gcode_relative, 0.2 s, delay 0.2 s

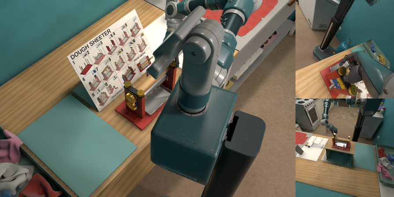R 257 -477 196, -1 0 -100, -24 97 0, 9, tips -2 29 124, 32 62 125, 6 44 69, -10 42 61, -22 41 55. Base. Camera -39 460 1220, 25 -55 -80, -91 -41 0

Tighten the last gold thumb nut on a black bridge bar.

G91 G1 X0.0 Y0.0 Z0.0 A0.0 B0.0 C0.0 S0.0
M100 (thumb) 3.8 -1.0 -0.2
M100 (index) -1.0 0.0 -0.5
